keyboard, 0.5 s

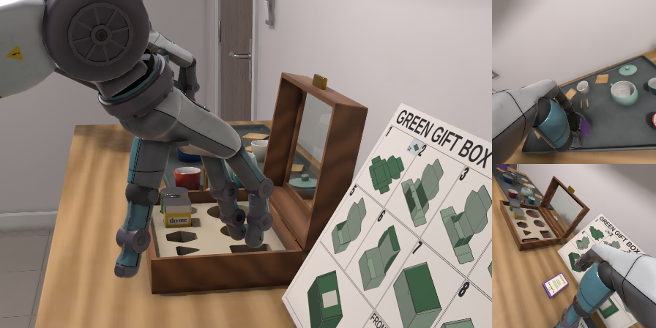R -52 258 672, 0 100 0, 74 0 67, 119, tips 21 -14 152, 30 130 154, 6 130 155. L -154 281 1558, 0 100 1, -84 1 -54, 24, tips 21 -27 153, 22 -87 155, 9 -56 78. Base. Camera 423, 0 26 97, 100 -1 0

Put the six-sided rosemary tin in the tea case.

L> d12 f1 s97 e4 x15
